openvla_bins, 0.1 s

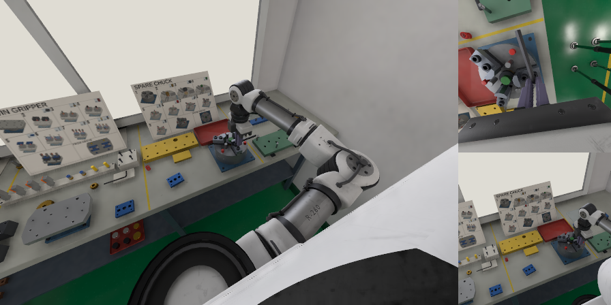R 41 -47 662, 0 66 75, 43 68 -60, 7. Base. Head -26 49. Camera 1472, 0 -66 -75

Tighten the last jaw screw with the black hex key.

128 129 129 128 127 127 1 128 128 128 128 128
